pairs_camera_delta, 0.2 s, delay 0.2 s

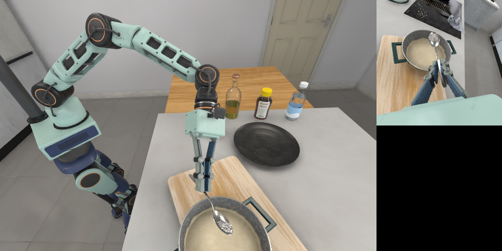R 39 147 437, -5 98 -18, -83 -14 -53, 8. Camera 1511, -6 -76 -64

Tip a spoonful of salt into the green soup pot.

position x=-11 y=+13 z=-8 rotation rx=-12.4 ry=-16.9 rz=+12.5 grip=-8
